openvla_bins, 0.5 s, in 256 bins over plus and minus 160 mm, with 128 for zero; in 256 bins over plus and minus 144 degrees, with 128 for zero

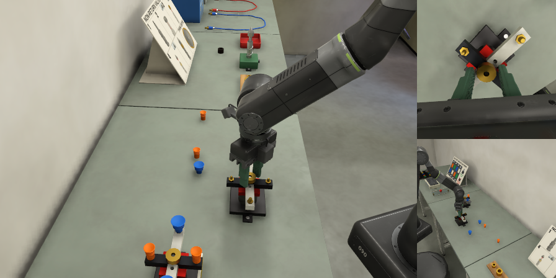R 102 91 832, 0 79 61, 71 -43 56, 38. Base. Camera 1522, 0 -79 -61

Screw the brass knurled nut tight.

128 128 128 128 129 128 0 128 128 128
